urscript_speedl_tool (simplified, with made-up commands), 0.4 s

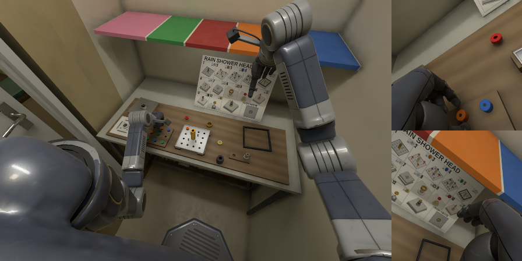R 201 317 445, 0 100 0, 39 0 92, 96, tips 15 -12 123, 21 106 124, 4 106 125, -13 107 122, -28 104 102. L -190 649 520, 1 100 5, -14 5 -99, 15, tips 15 -26 125, 15 -68 126, 6 -43 74, -10 -40 66, -21 -39 59. Camera 689, 0 80 61, 100 0 0

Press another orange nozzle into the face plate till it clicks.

right: speedl(in_tool([0.000, 0.000, 0.000, 0.00, 0.00, 0.00]), a=5)
right: rq_move(0)
right: set_thumb([0.000, 0.000, 0.000])
right: set_index([0.000, 0.000, 0.000])
right: set_middle([0.000, 0.000, 0.000])
right: set_ring([0.000, 0.000, 0.000])
right: set_little([0.000, 0.000, 0.000])
left: speedl(in_tool([0.000, 0.000, 0.000, 0.00, 0.00, 0.00]), a=5)
left: rq_move(245)
left: set_thumb([0.000, -0.012, 0.000])
left: set_index([0.002, 0.014, 0.000])
left: set_middle([0.000, 0.000, 0.000])
left: set_ring([0.000, 0.000, 0.000])
left: set_little([0.000, 0.000, 0.000])
